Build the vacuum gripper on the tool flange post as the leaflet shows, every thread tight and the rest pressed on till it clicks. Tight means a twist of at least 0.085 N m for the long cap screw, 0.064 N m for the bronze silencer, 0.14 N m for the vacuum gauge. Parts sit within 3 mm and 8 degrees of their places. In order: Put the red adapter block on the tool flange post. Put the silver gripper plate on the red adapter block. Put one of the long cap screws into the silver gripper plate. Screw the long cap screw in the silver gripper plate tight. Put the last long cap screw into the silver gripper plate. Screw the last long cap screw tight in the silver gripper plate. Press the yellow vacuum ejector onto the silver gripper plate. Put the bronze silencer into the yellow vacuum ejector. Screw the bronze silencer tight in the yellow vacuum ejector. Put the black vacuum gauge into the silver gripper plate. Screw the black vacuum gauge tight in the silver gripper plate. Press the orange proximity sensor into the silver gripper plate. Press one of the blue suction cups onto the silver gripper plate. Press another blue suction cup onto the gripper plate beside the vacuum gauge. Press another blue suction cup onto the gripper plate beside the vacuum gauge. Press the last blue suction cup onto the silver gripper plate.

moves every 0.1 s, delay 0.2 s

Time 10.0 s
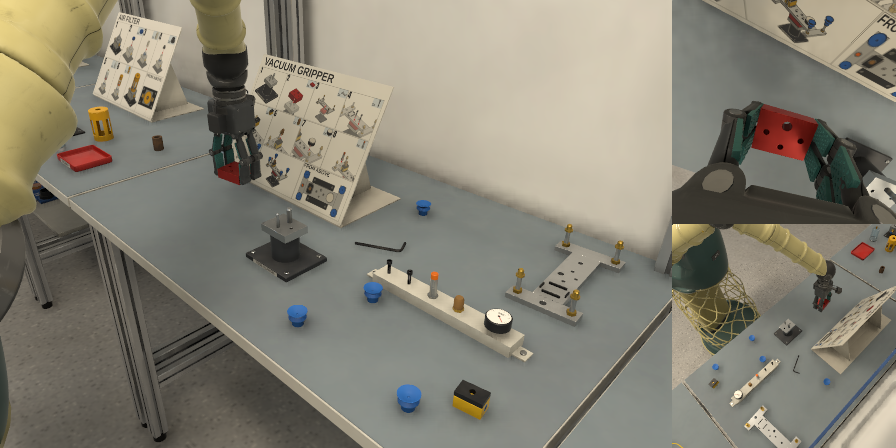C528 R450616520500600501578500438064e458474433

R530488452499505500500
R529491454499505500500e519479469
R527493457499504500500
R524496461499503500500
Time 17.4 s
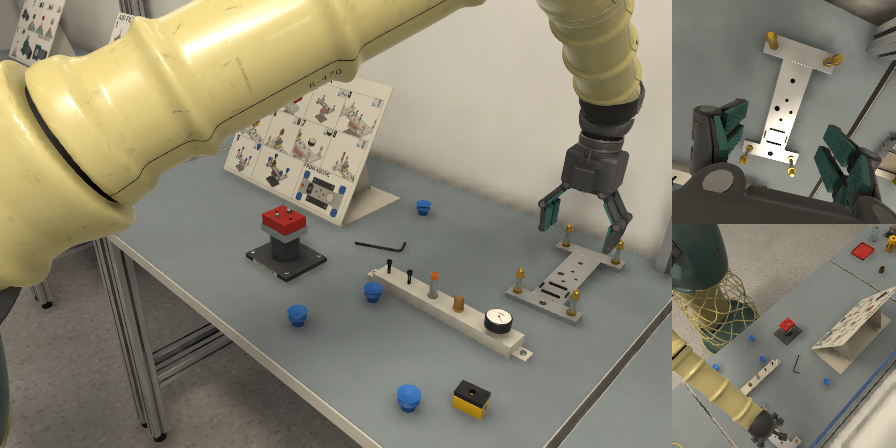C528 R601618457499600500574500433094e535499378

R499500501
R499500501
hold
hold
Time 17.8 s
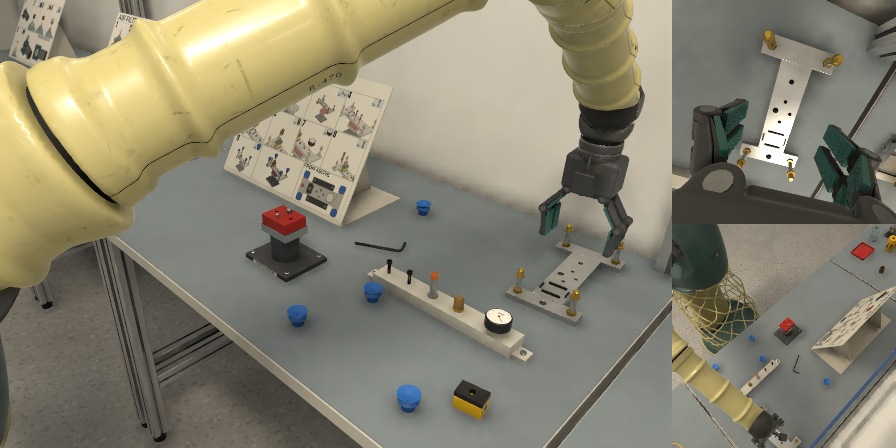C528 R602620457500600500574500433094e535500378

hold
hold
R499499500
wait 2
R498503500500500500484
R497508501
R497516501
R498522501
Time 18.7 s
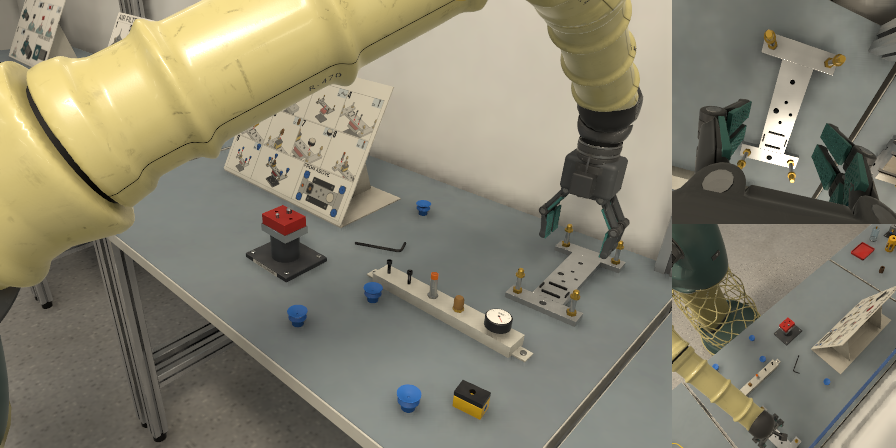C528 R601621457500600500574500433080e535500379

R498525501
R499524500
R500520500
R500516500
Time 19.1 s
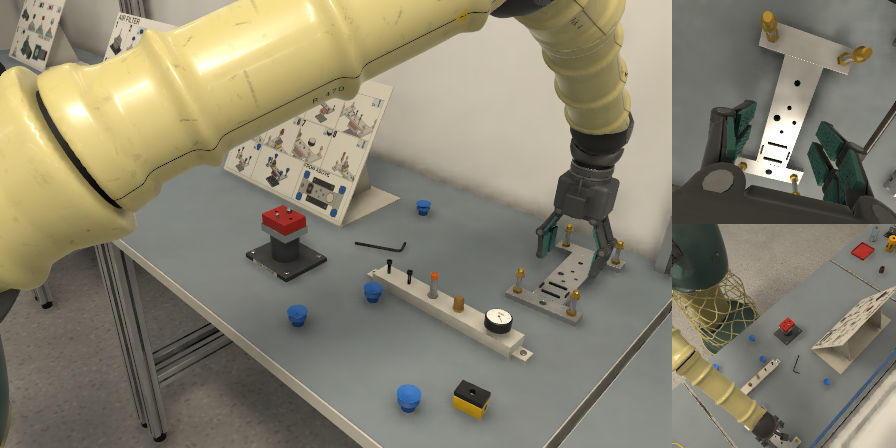C528 R601631458500600500574500433078e536505381

R499510500
R499505499
R499502500
hold
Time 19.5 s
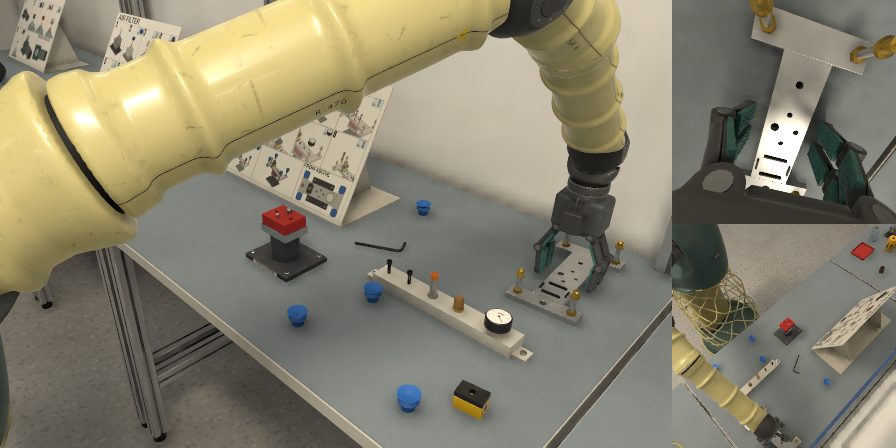C528 R601637458500600500574500433078e537510383

hold
hold
hold
R499499500500499500460
R499499500500499500460
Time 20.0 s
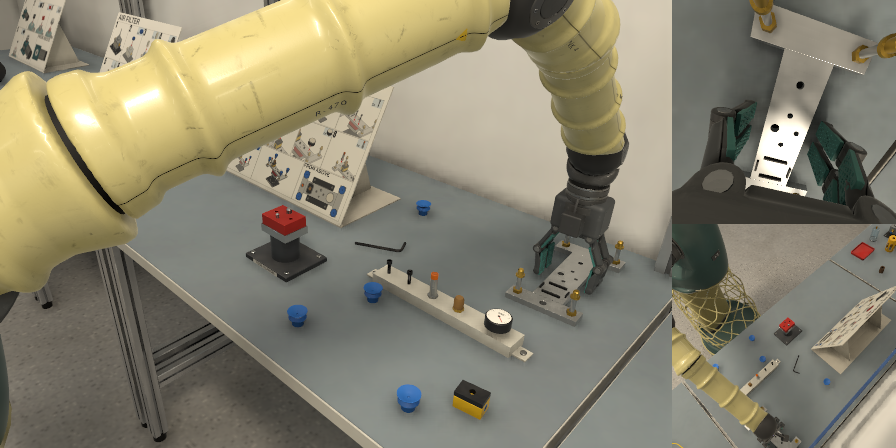C528 R601638458500600500574500433078e537510383

R500499500500500500460
R499499500500500500460
R499499500500500500490
R499499500500500500490
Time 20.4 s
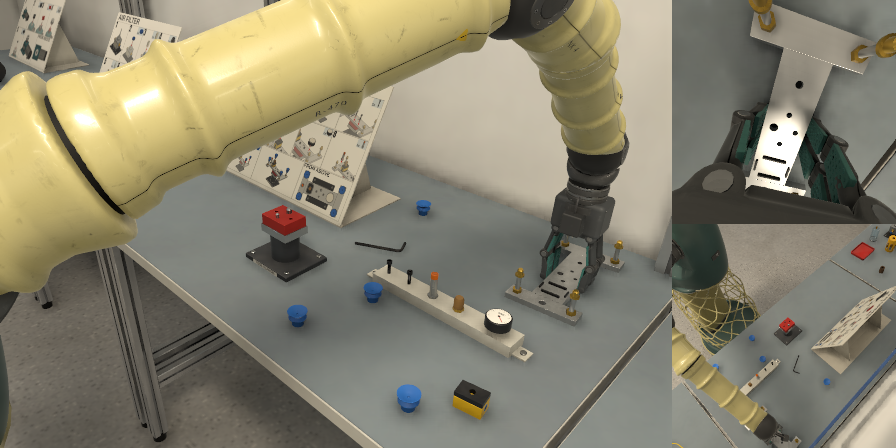C528 R601638458500600500574500433052e537510383

R499497500500500500490
R500493500
R497486501500502500500
R491477501500504499500e496482494
R481470503500506499500e492474494
R469468506500509500500e486467499
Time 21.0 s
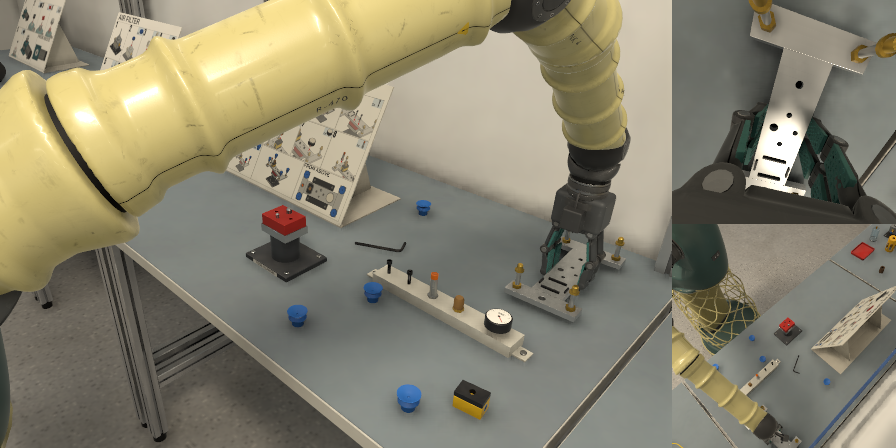C528 R600635458500600500573500431052e537508383

R457471509500513500500
R448476511500517500500
R443479511500520501500
R441481509499521501500
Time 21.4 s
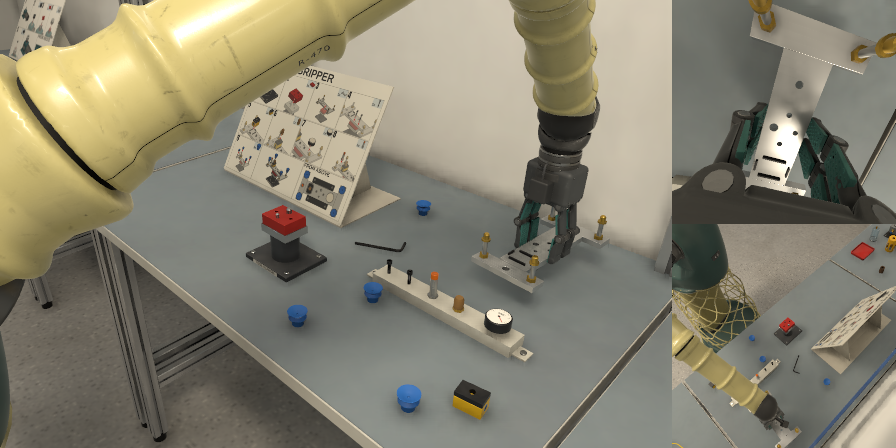C528 R585623461501600501560500420052e531494382

R440483508499523501500
R439484507500524500500
R439484508500525500500e458468519
R440484508499526501500
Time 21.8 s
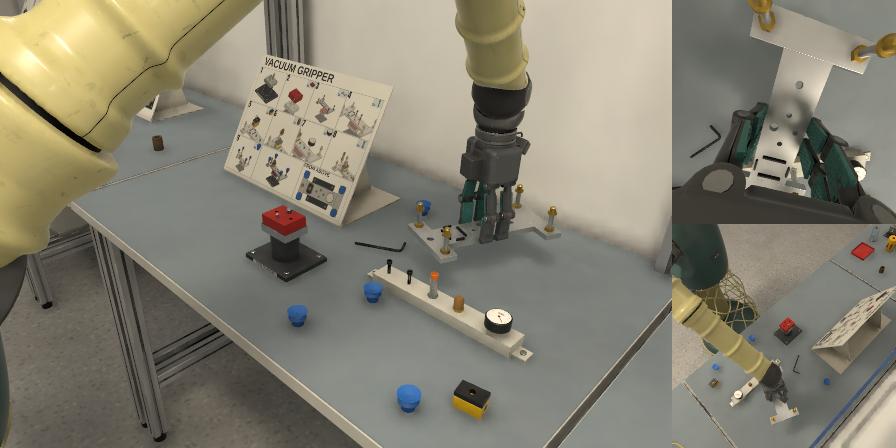C528 R559616465500600500529500404052e515477390

R441486509499526501500
R440488510500526501500
R439489510500525500500
R440489510500524500500e449482519
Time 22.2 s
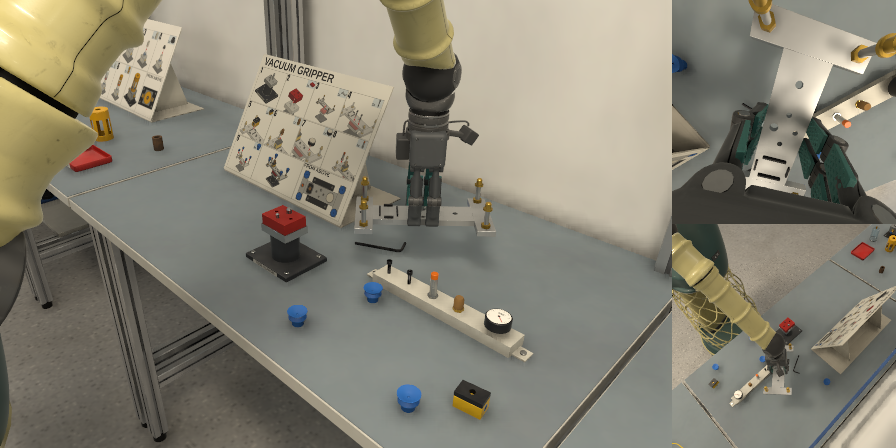C528 R533611468500600500488500401052e495463399

R440491509500523501500e451485517
R440493508500522501500e449488516
R442495507499519500500e450490514
R446494507500516500500e454492510
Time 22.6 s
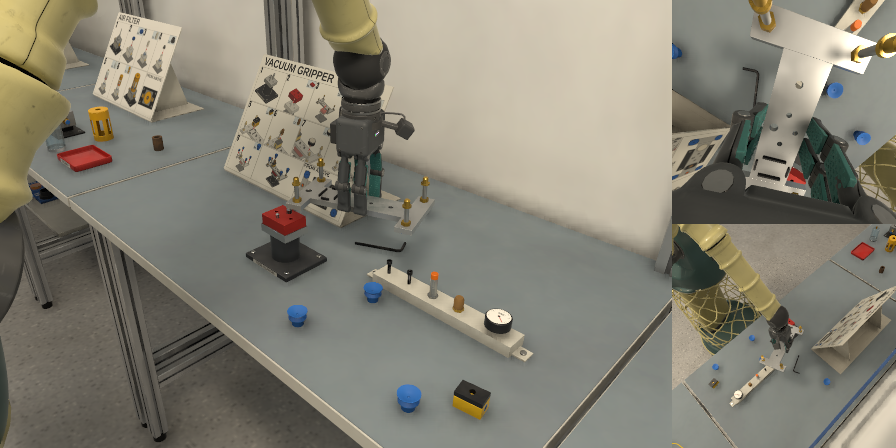C528 R507607472500600500452500412052e471455408

R452496507500513501500e461495508
R459498507500510501500e467498507
R468502506500507501500e476501508
R478506505500504500500e486504508
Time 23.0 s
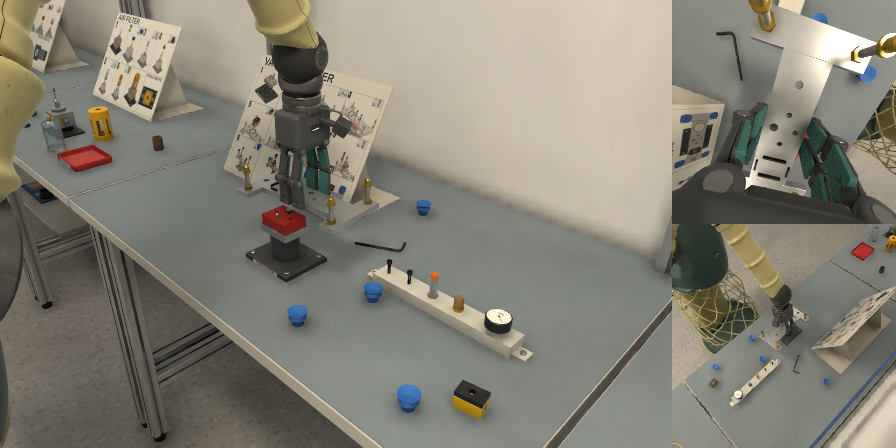C528 R484606475500600500432500426052e450451413

R488508503500502500500
R495508501
R499505500
hold
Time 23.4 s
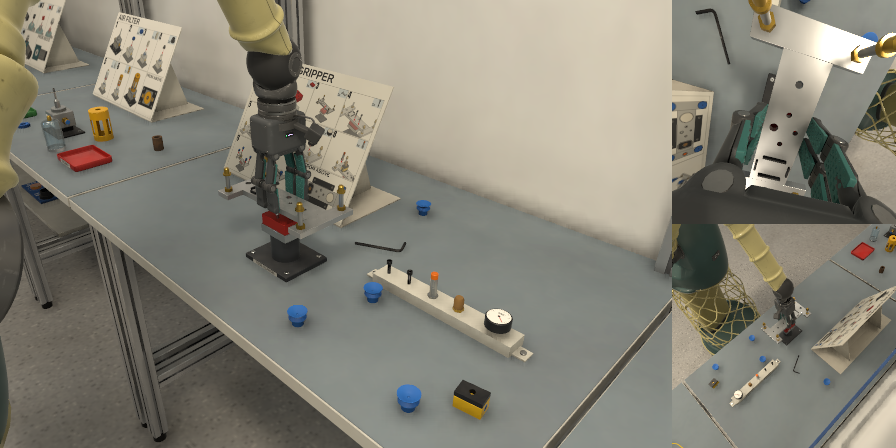C528 R476609477500600500428500431052e442452417

hold
hold
hold
hold
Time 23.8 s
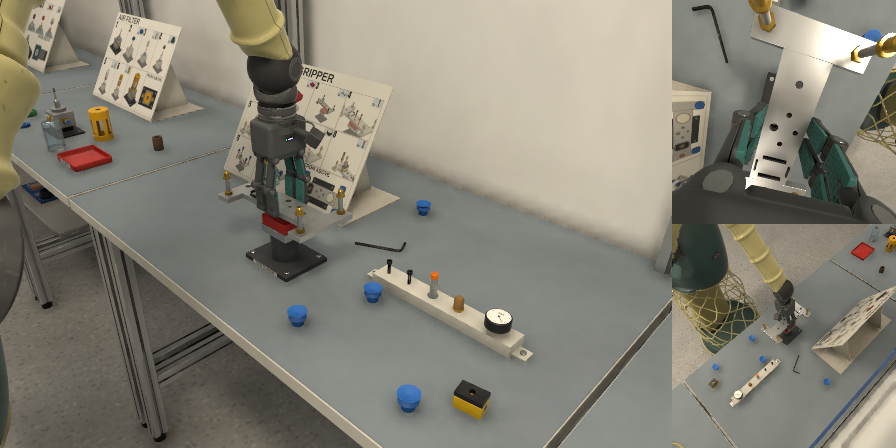C528 R476611477500600500428500431052e443453418

hold
R499499500
R499500500
R499502500
R500503500
R500502500
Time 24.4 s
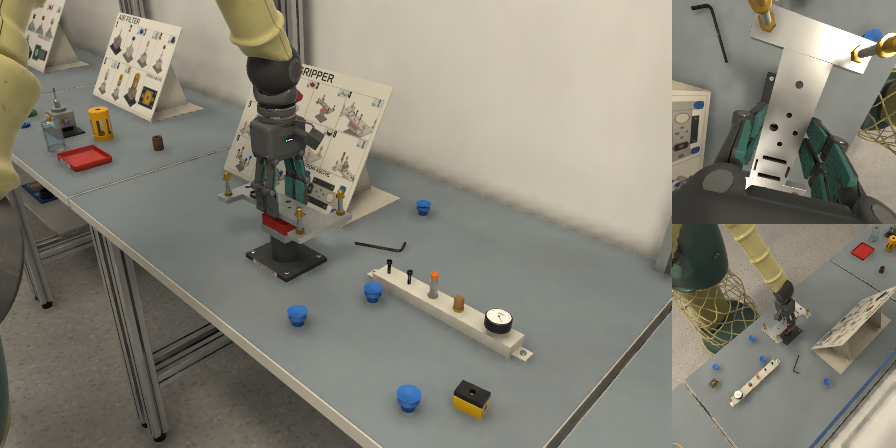C528 R476611477500600500428500431052e443454418

R500501500
hold
hold
hold
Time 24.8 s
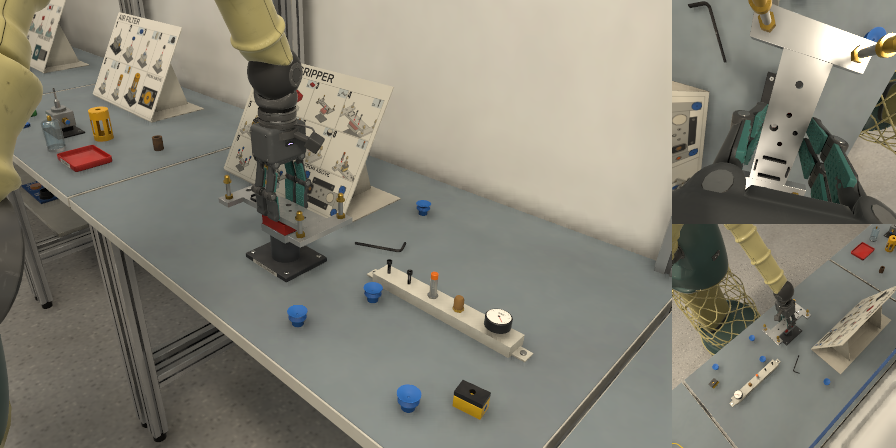C528 R476613477500600500428500431052e444455419

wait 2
R500500500
R500501500
R500501500
R500501500
hold
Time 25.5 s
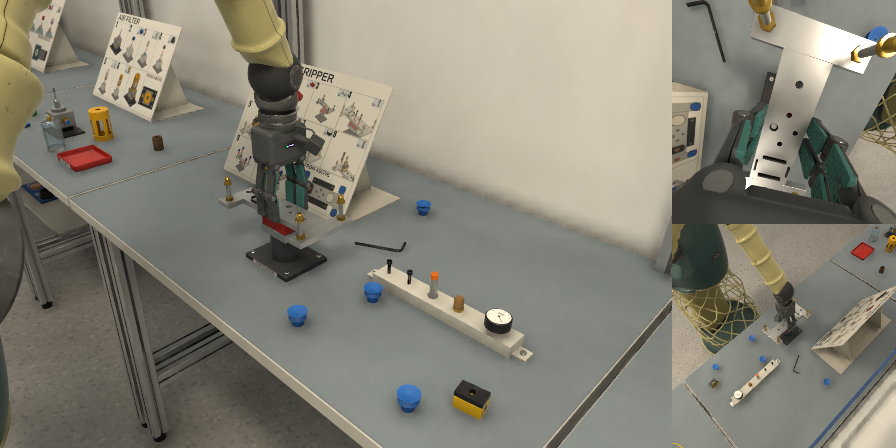C528 R476614477500600500428500431052e444455420

hold
hold
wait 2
R499501500500500500516
hold
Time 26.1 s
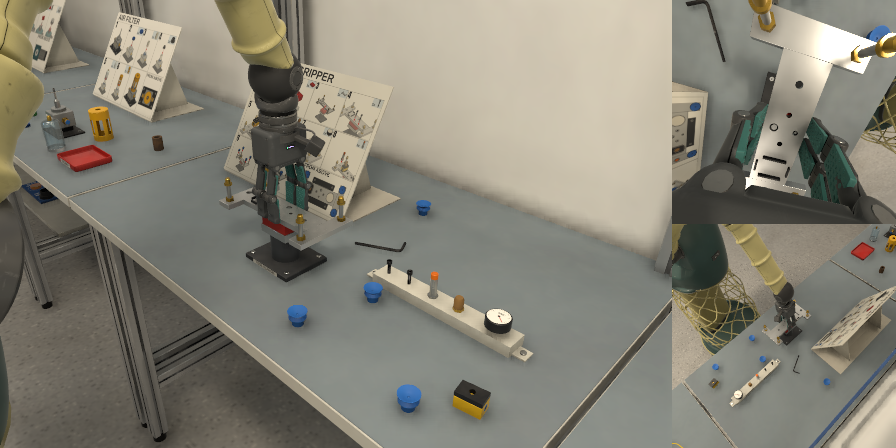C528 R476614477500600500428500431052e444455420

hold
hold
R500498499
R500494499
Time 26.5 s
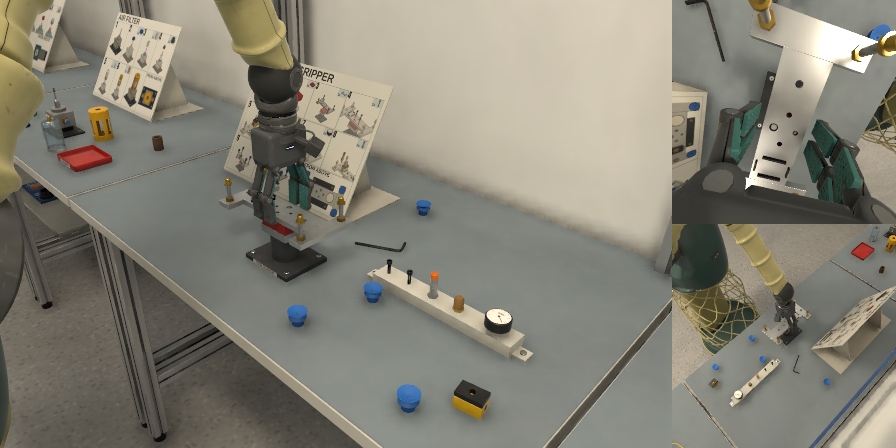C528 R476614477500600500428500431068e445456420

R501487499500497500500
R502479499500492500500
R508473498500485499500
R517469495499476499500
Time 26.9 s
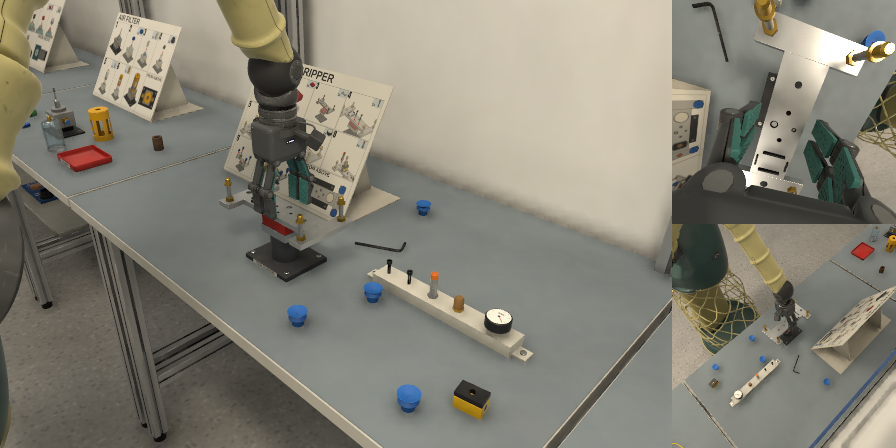C528 R476610477500600500431500428068e444454418

R527468492499467499500
R535470489499460499500
R539474487499454499500e552490460
R539481487500451499500e557496459
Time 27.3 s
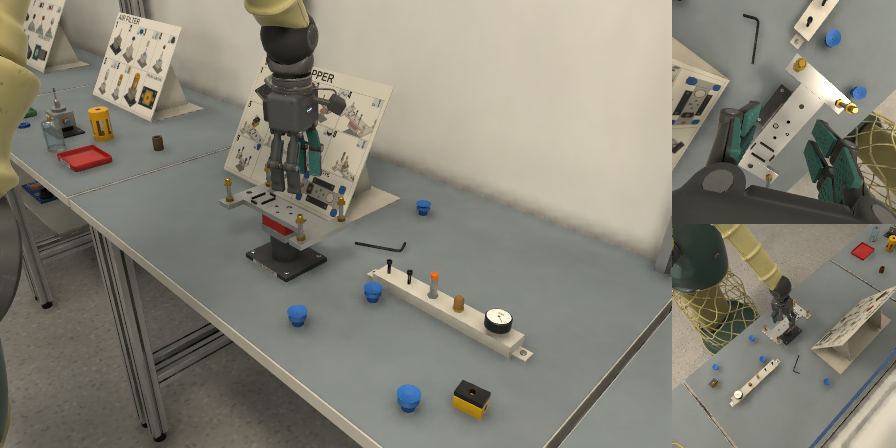C528 R485597474502600500466500406068e451447407

R540488487500451499500e557502461
R541495486500451498500e558509463
R541506487501451498500e560516466
R538518488501451498500e561525471
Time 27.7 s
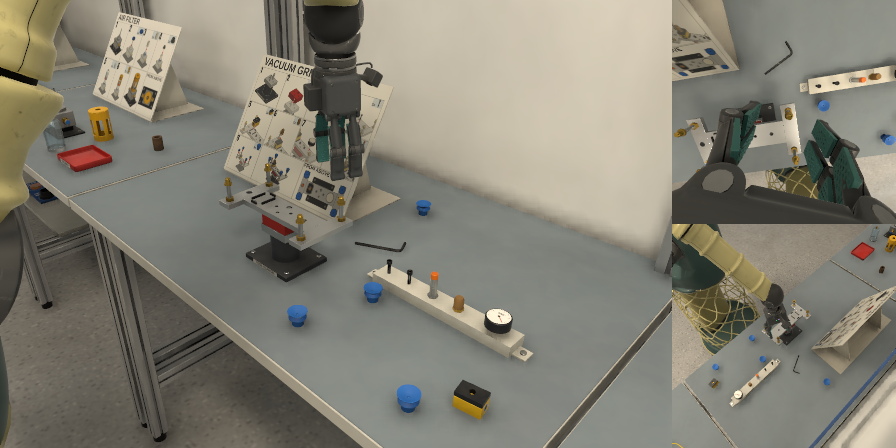C528 R503589468503600502540500408068e475445389

R532528490501454499500e556531478
R523535492501459499500e547533486
R514536495501466499500e538531493
R507534497501473499500
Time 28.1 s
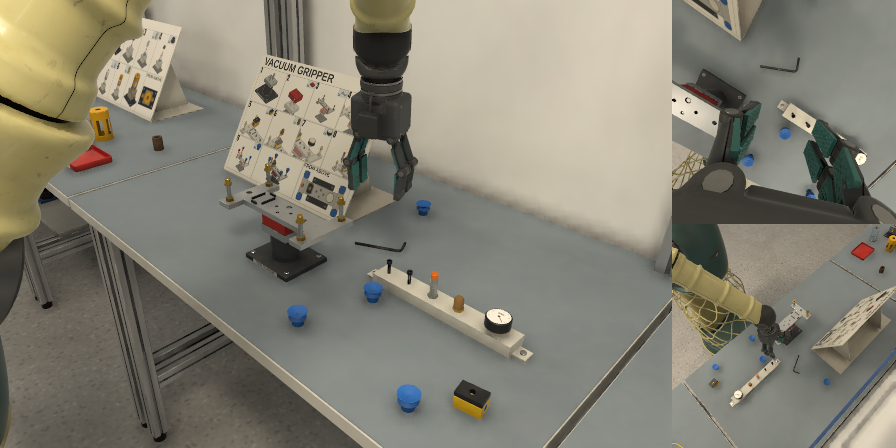C528 R519599463502600505591501458068e502455376

R503530498501480499500
R501525499501487500500
R500518500500493500500
R499511500
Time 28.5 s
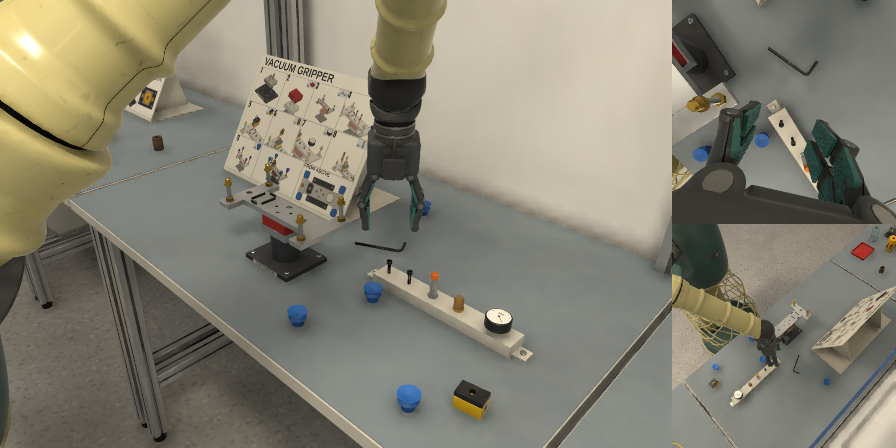C528 R522613462500600507600500496068e516468375

R499505501
R499501500501500500500
R500500500
R500500500500500500500
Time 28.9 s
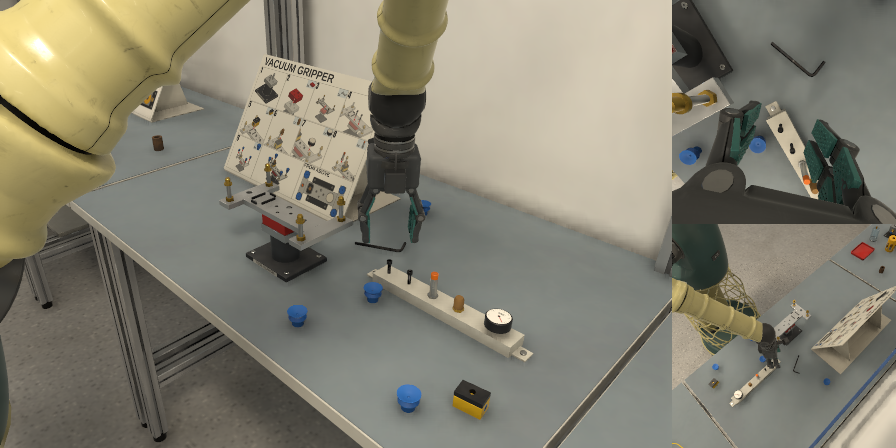C528 R522618462500600507600500500068e518471377

hold
hold
hold
hold
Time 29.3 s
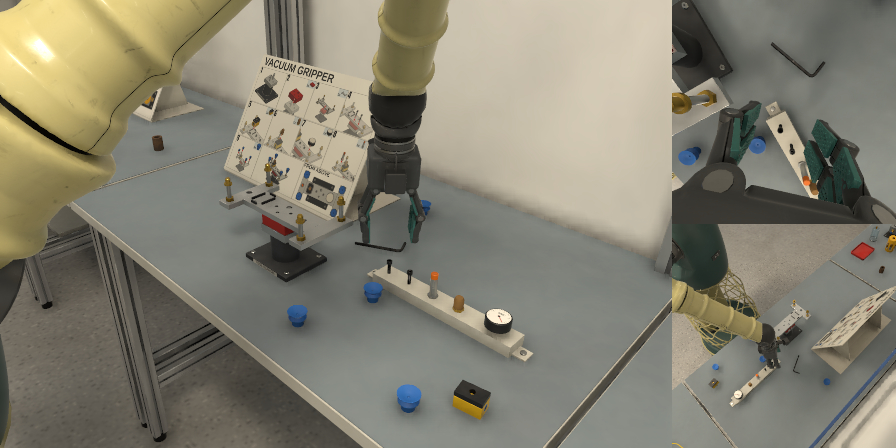C528 R522618462500600507600500500068e518471377

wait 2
R500503500500500500460
R500507499500500500460
R499513500500500500460
R499517500500500500476
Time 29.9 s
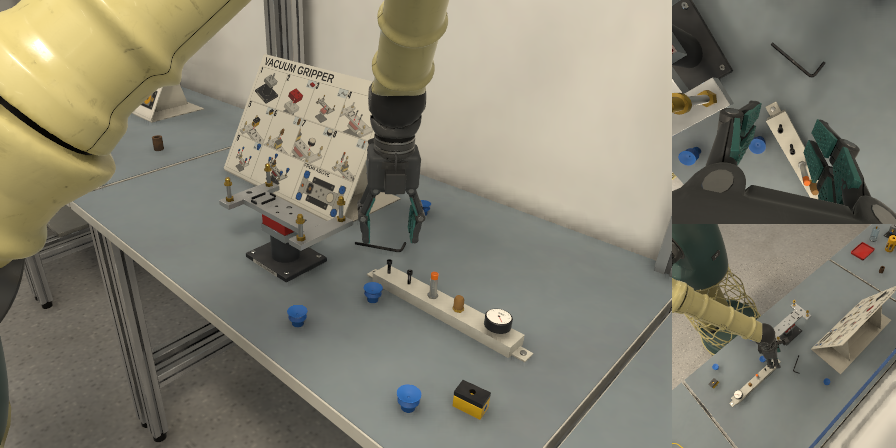C528 R522618462500600507600500500067e518472377

R500516501e503509508
R500512501e503508506
R500508500e502505504
R500504500
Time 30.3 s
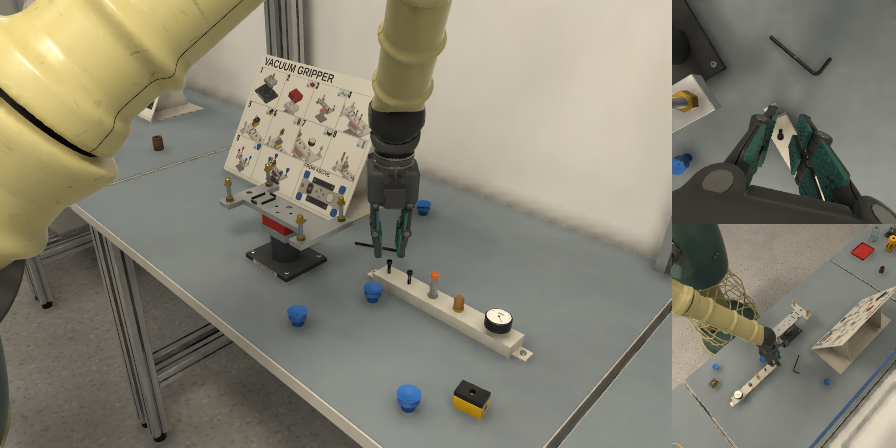C528 R522625462500600507600500500026e519475381

R500502500
hold
hold
hold
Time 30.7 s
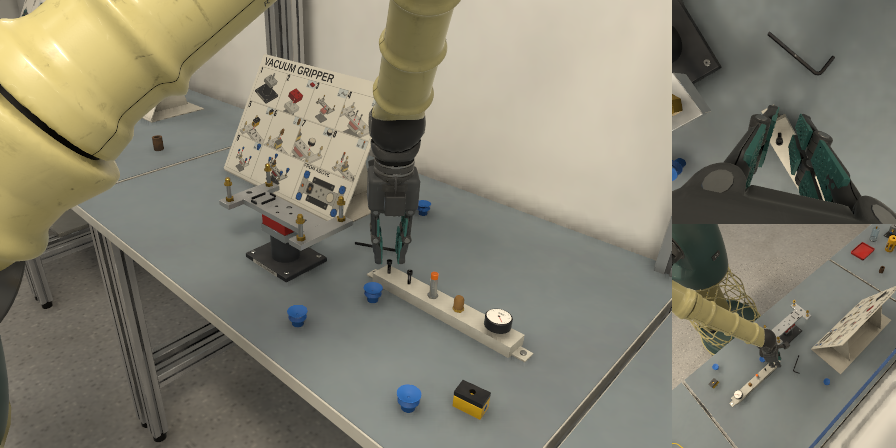C528 R523628462500600507600500500026e519477382

hold
R499501499
hold
R500501500
hold
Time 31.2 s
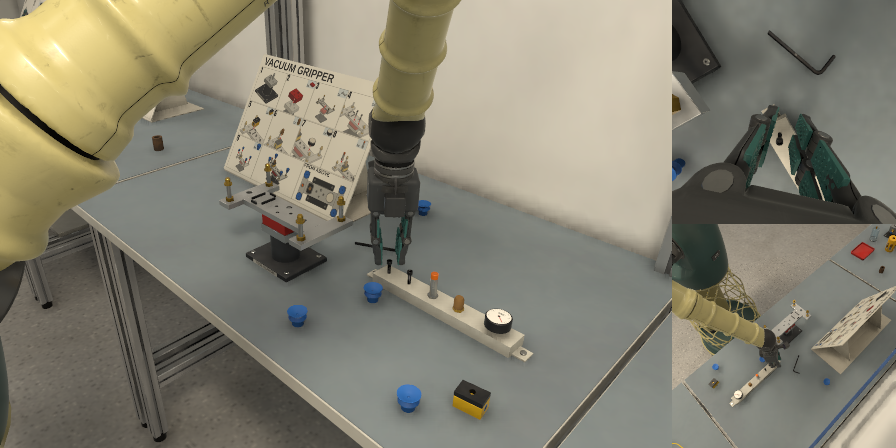C528 R523628462500600507600500500026e519477383

R499500500
hold
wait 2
R500500500500500500474
hold
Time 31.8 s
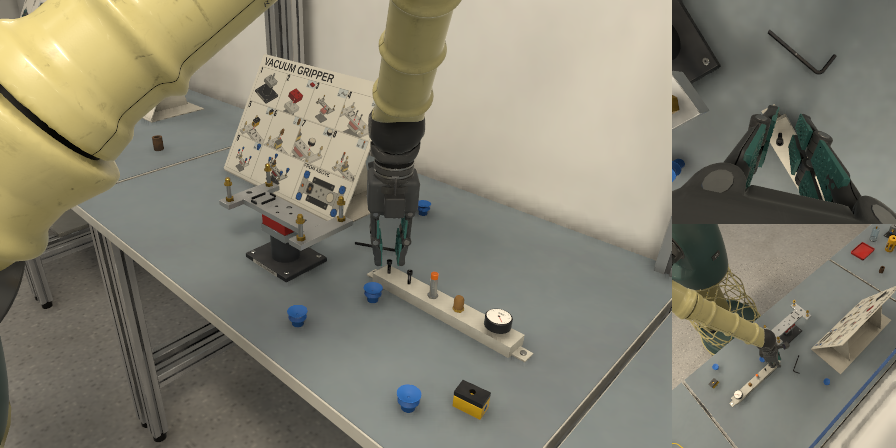C528 R523628462500600507600500500026e519477383

hold
hold
hold
hold
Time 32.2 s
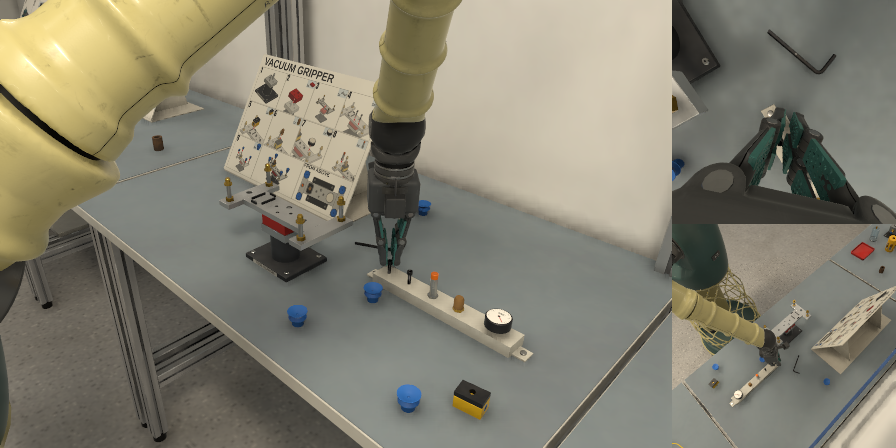C528 R523628462500600507600500500009e519477383

R499497500
R499493500
R500488500
R500482499500499500500
R497478493500493500500
R493476484500483500500
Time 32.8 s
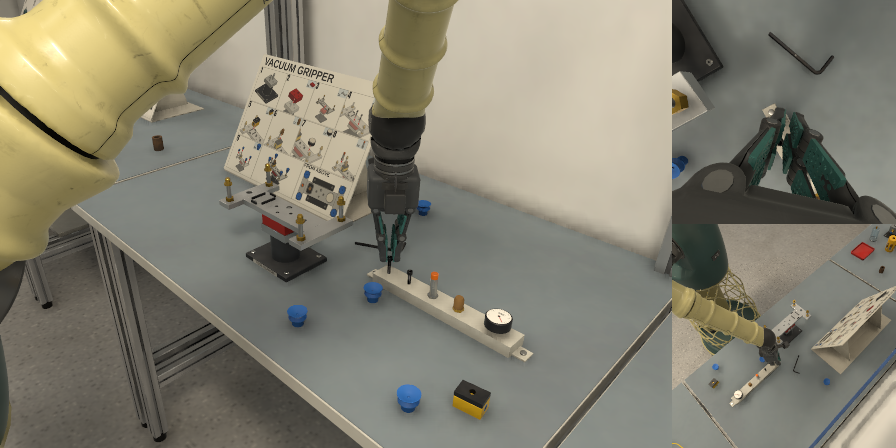C528 R523626462500600507600500500009e519475381

R487473480500473500500e512494459
R479469482500463500500e515499456
R472470489499456500500e514504463
R467473497499452500500e513509476
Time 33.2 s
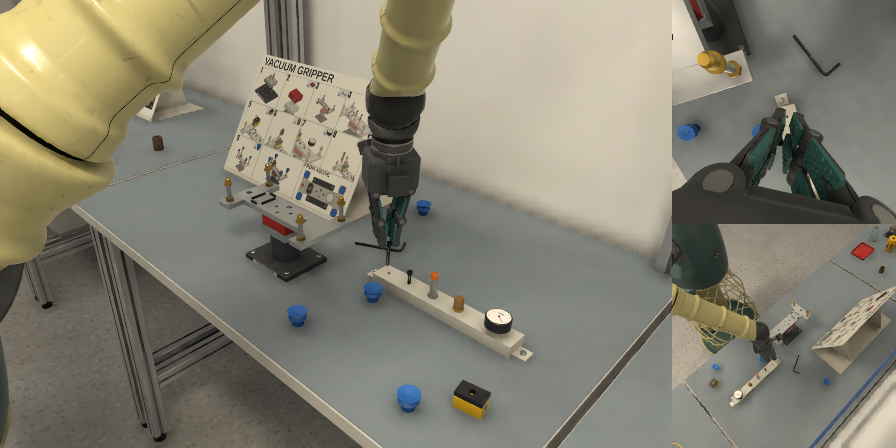C528 R520615456498600507597500524009e521471368

R465478505499450500500e512512488
R464482510499449501500e511514500
R464486513500449501500e508514510
R464487517500450501500e505512517
